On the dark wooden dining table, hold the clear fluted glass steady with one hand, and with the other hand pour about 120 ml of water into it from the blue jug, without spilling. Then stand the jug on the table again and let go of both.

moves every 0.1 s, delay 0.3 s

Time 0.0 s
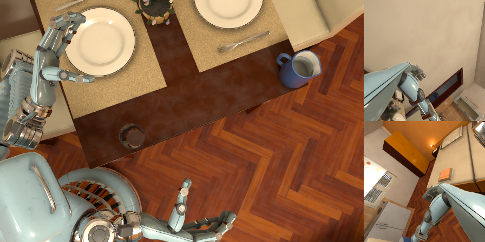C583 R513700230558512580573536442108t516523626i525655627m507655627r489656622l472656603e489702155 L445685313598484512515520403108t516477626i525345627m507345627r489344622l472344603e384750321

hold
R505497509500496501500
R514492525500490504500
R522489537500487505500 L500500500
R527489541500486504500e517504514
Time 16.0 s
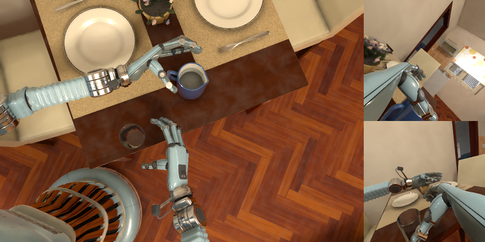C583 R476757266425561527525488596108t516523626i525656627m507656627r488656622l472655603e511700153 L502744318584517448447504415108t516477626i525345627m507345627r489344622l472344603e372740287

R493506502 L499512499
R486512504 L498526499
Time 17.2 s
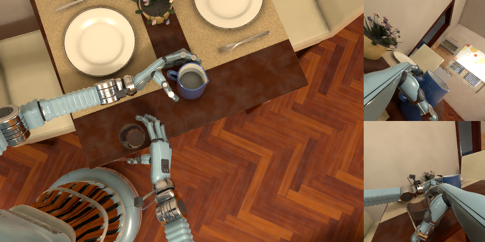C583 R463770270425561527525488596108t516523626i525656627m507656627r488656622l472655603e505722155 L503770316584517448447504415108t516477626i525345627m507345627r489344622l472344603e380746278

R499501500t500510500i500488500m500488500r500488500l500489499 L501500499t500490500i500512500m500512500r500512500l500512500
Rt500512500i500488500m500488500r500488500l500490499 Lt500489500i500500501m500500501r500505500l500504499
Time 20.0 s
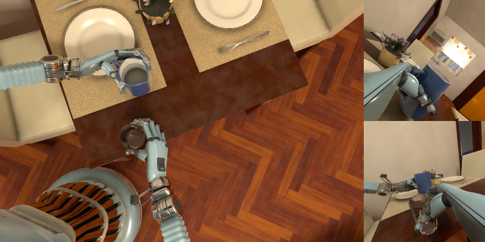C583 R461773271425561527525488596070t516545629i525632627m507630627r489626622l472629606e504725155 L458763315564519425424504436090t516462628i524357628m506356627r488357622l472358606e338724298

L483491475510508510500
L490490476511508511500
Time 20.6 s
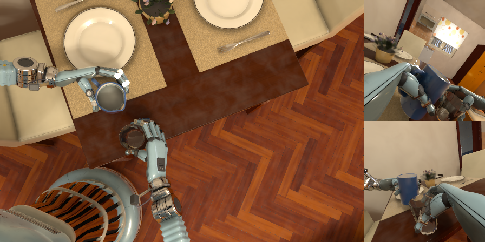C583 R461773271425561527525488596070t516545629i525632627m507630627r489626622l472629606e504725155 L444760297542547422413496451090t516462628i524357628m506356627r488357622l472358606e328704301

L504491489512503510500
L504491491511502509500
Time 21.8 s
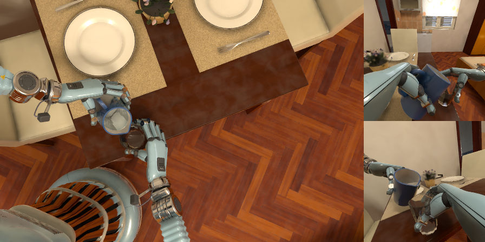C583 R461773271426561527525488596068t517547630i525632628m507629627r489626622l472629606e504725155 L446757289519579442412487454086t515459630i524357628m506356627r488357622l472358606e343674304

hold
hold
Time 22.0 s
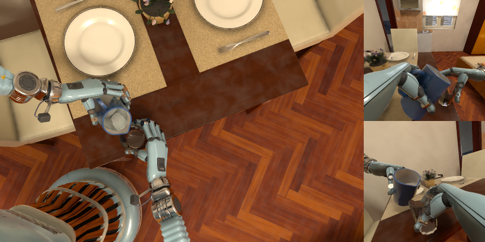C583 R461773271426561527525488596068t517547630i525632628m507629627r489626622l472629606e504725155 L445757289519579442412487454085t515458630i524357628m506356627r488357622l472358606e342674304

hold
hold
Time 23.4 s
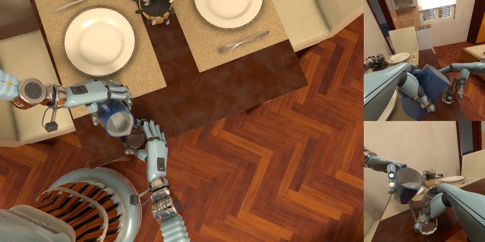C583 R461773271425561527525488596068t517547630i525632628m507629627r489626622l472629606e504725155 L447755288505591459414482451085t515459630i525357628m506356628r488358622l472358606e358656300

L500496499503500503500e512489492
L501496499503501503500e510490493
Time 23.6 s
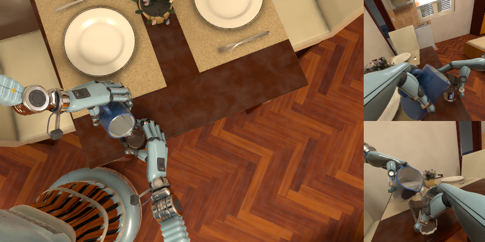C583 R461773271425561527525488596068t517547630i525632628m507629627r489626622l472629606e504725155 L447754288501593464415482450085t515459630i525357628m506356628r488358622l472358606e363652298

L500496500503500503500e510491493
L500496499503500502500e509491493
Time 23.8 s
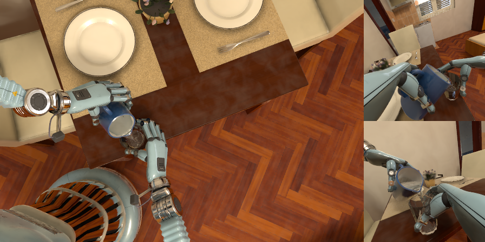C583 R461773271426561527525488596068t517547630i525632628m507629627r489626622l472629606e504725155 L447754288500594465415481450085t515459630i525357628m506356628r488358622l472358606e365650296

L501496499503500502500
L501496499503500502500
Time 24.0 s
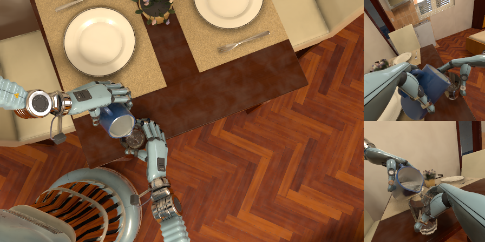C583 R461773271426561527525488596068t517547630i525632628m507629627r489626622l472629606e504725155 L447754288497594467416480450085t515459630i525357628m506356628r488358622l472358606e367648295

L500496499503500502500
L500496499503500503500
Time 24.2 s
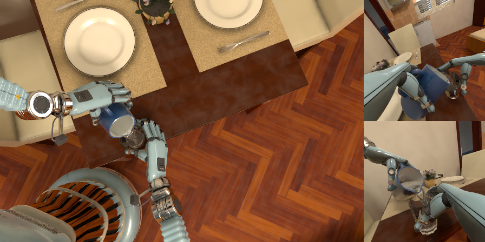C583 R461773271426561527525488596068t517547630i525632628m507629627r489626622l472629606e504725155 L447753288496595469416480449085t515459630i525357628m506356628r488358622l472358606e369646293

L500496499503500503500
L501495499503500502500
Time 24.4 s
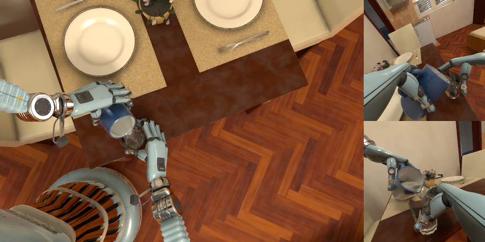C583 R461773271425561527525488596068t517547630i525632628m507629627r489626622l472629606e504725155 L447753288495596471416480449085t515459630i525357628m506356628r488358622l472358606e370645292

hold
Rt500510500 L499501500496501496500
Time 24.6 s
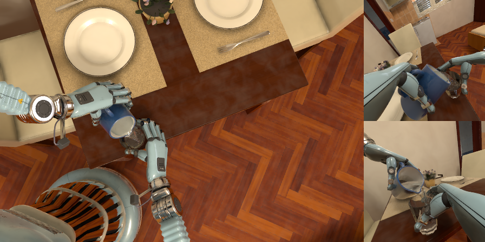C583 R461773271426561527525488596068t517547630i525632628m507629627r489626622l472629606e504725155 L447753288493596473417479449085t515459630i525357628m506356628r488358622l472358606e373643290

L497506503489501491500
L495508505486500488500
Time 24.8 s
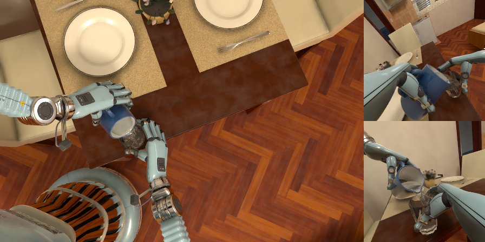C583 R461773271426561527525488596068t517547630i525632628m507629627r489626622l472629606e504725155 L447752288491597475417479448085t515459630i525357628m506356628r488358622l472358606e374642289

L495507505485499487500
L495506505485499487500
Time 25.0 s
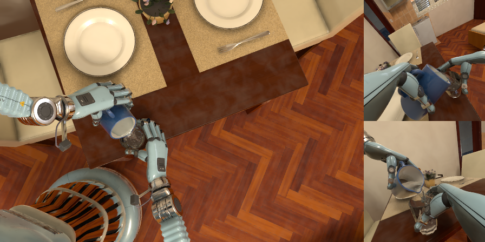C583 R461773271425561528525488596068t516547630i525632628m507629627r489626622l472629606e504725155 L448753287495595470416480450085t515459630i525357628m506356628r488358622l472358606e367648295

L494505506487500488500
L495502505492500493500
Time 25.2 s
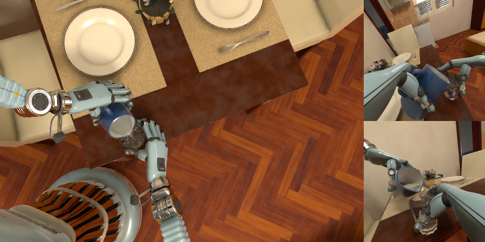C583 R461773271426561527525488596068t516546630i525631628m507629627r489626622l472629606e504725155 L447755288503592460414482452085t515459630i525357628m506356628r488358622l472358606e357657300

L498500502
hold
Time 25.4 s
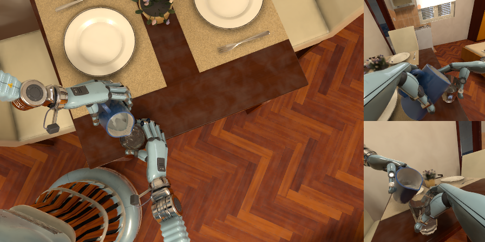C583 R461773271426561527525488596068t516546630i525631628m507629627r489626622l472629606e504725155 L446757289513585448412485454085t515459630i525357628m506356628r488358622l472358606e348667303

hold
hold
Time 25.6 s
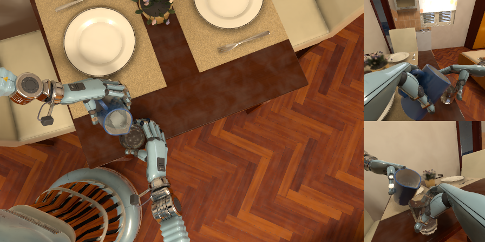C583 R461773271426561527525488596068t516546630i525631628m507629627r489626622l472629606e504725155 L446757290515583446412486454085t515459630i525357628m506356628r488358622l472358606e346669304

hold
hold
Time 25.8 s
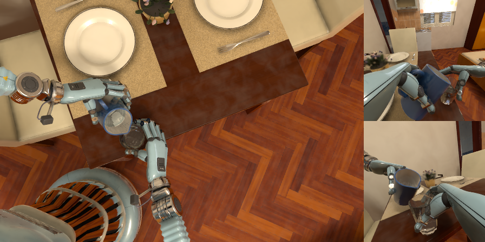C583 R461773271425561527525488596068t516546630i525631628m507629627r489626622l472629606e504725155 L446757290515583446412486454085t515459630i525357628m506356628r488358622l472358606e346669304

hold
hold
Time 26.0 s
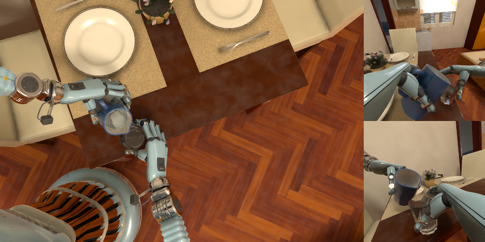C583 R461773271426561527525488596068t516546630i525631628m507629627r489626622l472629606e504725155 L446757289515583446412486454085t515459630i525357628m506356628r488358622l472358606e346669304

hold
hold
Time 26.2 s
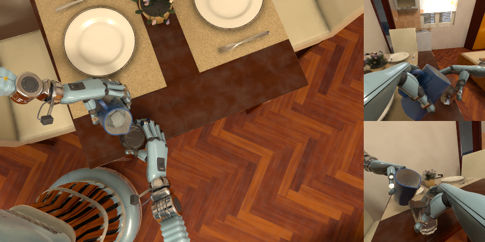C583 R461773271426561527525488596068t516546630i525631628m507629627r489626622l472629606e504725155 L446757289515583446412486454085t515459630i525357628m506356628r488358622l472358606e346669304

hold
hold
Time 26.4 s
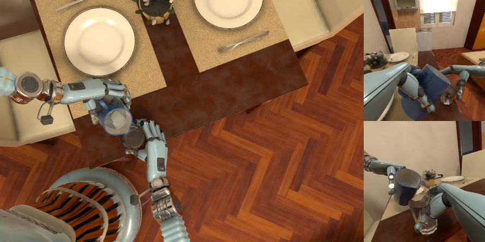C583 R461773271425561527525488596068t516546630i525631628m507629627r489626622l472629606e504725155 L446757289515583446412486454085t515459630i525357628m506356628r488358622l472358606e346669304

hold
hold
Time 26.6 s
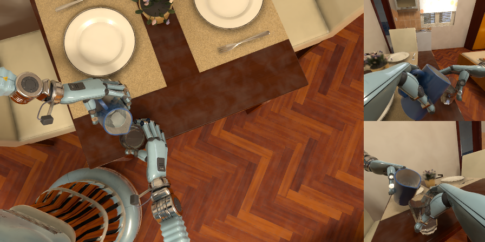C583 R461773271426561527525488596068t516546630i525631628m507629627r489626622l472629606e504725155 L446757289515583446412486454085t515459630i525357628m506356628r488358622l472358606e346669304

hold
hold
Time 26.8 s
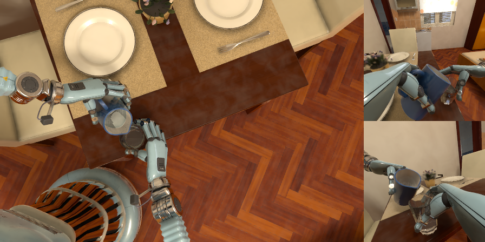C583 R461773271425561527525488596068t516546630i525631628m507629627r489626622l472629606e504725155 L446757289515583446412486454085t515459630i525357628m506356628r488358622l472358606e346669304

hold
hold
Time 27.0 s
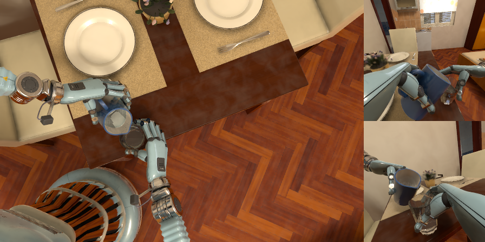C583 R461773271425561527525488596068t516546630i525631628m507629627r489626622l472629606e504725155 L446757289515583446412486454085t515459630i525357628m506356628r488358622l472358606e346669304

L498500503496500496500
L496503506491499492500
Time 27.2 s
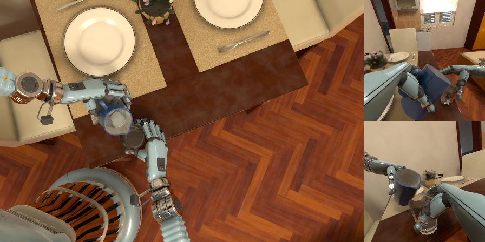C583 R461773271425561527525488596068t516546630i525631628m507629627r489626622l472629606e504725155 L446757289515583446412486454085t515459630i525357628m506356628r488358622l472358606e346669304

L493505509488499489500
L494506510487499488500
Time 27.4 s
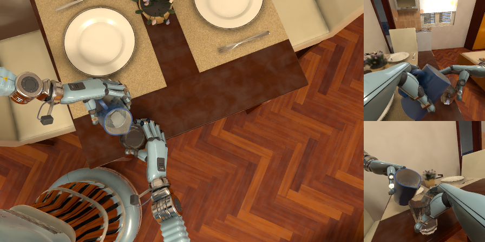C583 R461773271425561527525488596068t516546630i525631628m507629627r489626622l472629606e504725155 L446757289516581444412487455085t515459630i525357628m506356628r488358622l472358606e345672304

L495507513487497488500
L497507515487496488500
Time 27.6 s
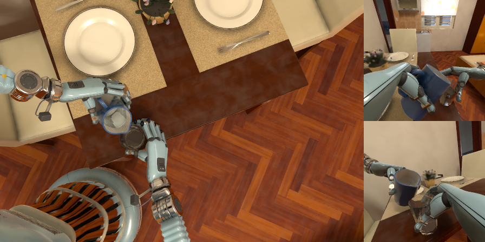C583 R461773271426561527525488596068t516546630i525631628m507629627r489626622l472629606e504725155 L445758291523574437411489455085t515459630i525357628m506356628r488358622l472358606e338680305

L500506517488496488500
L504506519488495488500e493547491
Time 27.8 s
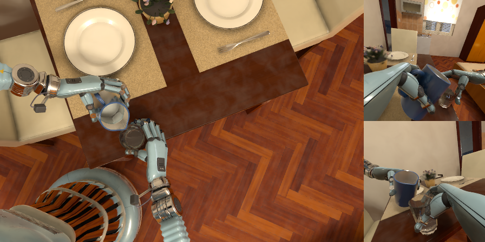C583 R461773271426561527525488596068t516546630i525631628m507629628r489626622l472629606e504725155 L445759293530565430411492455085t515459630i525358628m506356628r488358622l472358606e333690304

L510507521488494488500e500547491
L515508523488493488500t501486500i499518502m501510500r500506501e510543492
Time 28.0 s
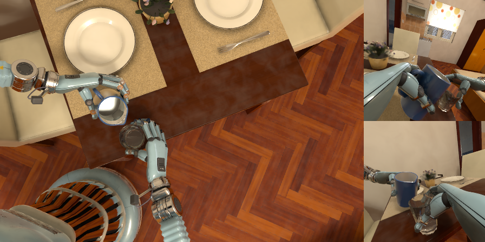C583 R461773271426561527525488596068t516546630i525631628m507629627r489626622l472629606e504725155 L445760296535558426411495454085t515459630i525358628m506356628r488358622l472358606e331699303

L524506524489492488500e520539493
Rt502511500m499492500 L531504523491491489500e527537494
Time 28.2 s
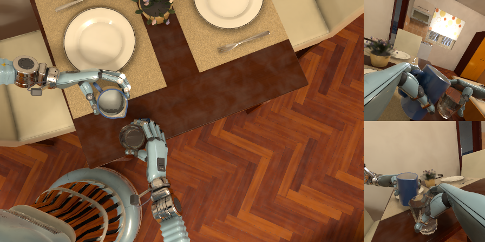C583 R461773271426561527525488596068t516546630i525631628m507629627r489626622l472629606e504725155 L446761300542547423413498451085t515459630i525358628m506356628r488358622l472358606e331710301

L538502518494490492500e531531494
L543501513496490496500e533524494
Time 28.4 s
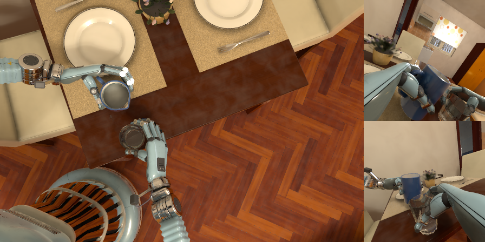C583 R461773271426561527525488596068t516546630i525631628m507629628r489626622l472629606e504725155 L451763306550536421415501447087t515461630i524358628m506357628r488358622l472358606e335718299

L545498506499490498500e533520494
L546499501500490499500
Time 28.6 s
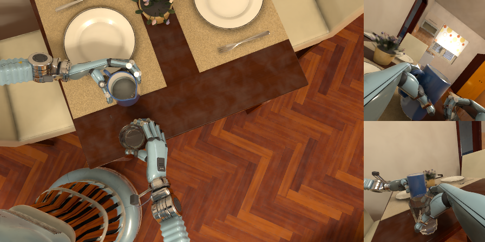C583 R461773271426561527525488596068t516546629i525631628m506629628r489626622l472629606e504725155 L458764311557527423419504442088t515462629i524358628m506357628r488358622l472358606e342725298

L546499495500491500500
L546499490500492500500
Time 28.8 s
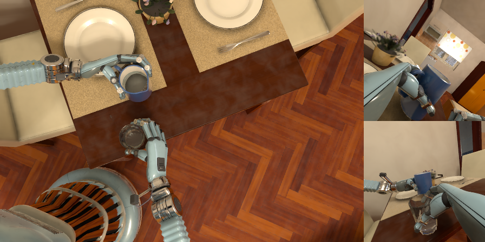C583 R461773271426561527525488596069t517545629i525631628m506629628r489626622l472629606e504725155 L468764313563523426423505436088t515462629i524358628m506357628r488358622l472358606e349729296

L544502485501492500500
L539506482501492501500
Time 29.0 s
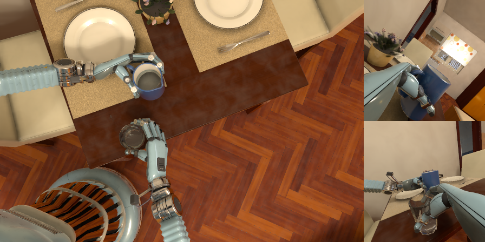C583 R461773271426561527525488596069t517545629i525631628m506629628r489626622l472629606e504725155 L481764313569523432429505430088t515462629i524358628m506357628r488358622l472358606e356733294

L529510483500494501500
L520511487500496500500t503482501i499516502m500509500r501505501
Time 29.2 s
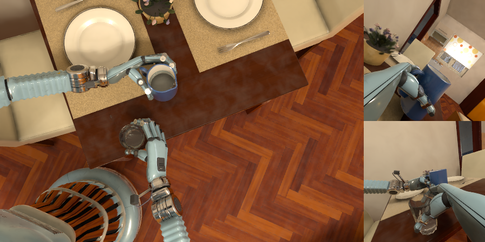C583 R461773271426561527525488596069t517545629i525631628m506629628r489626622l472629606e504725155 L488764311572523435432505427088t515462629i524358628m506357628r488358622l472358606e364739290

L511510492
L505508495
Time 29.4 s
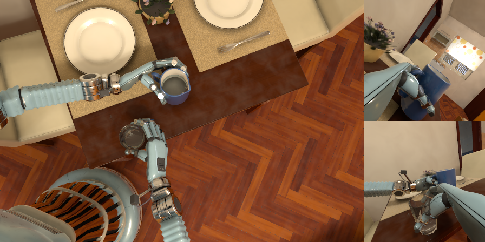C583 R461773271426561528525488596069t517545629i525631628m506629628r489626622l472629606e504725155 L496767308575523438436505423088t515462629i524358628m506357628r488358622l472358606e369743285

L501505498
L500503499
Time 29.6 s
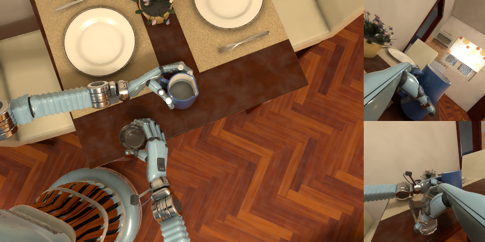C583 R461773271426561528525487596069t517545629i525631628m506629628r489626622l472629606e504725155 L499770306577523440438504422089t515462629i524358628m506357628r488358622l472358606e372746281

L500502499
hold
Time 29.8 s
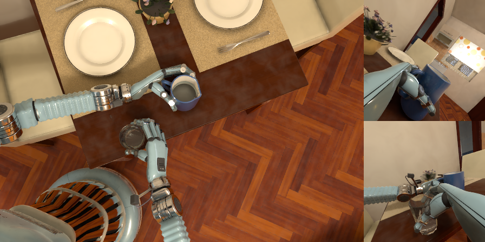C583 R461773271426561527525488596069t517545629i525631628m506629628r489626622l472629606e504725155 L500772305577523440438505422089t516463629i524357628m506356628r488358622l472358606e373747280

hold
R500499500t500509500i499487500m500494500 L500502500t500486502i500513502m500507501r500503500
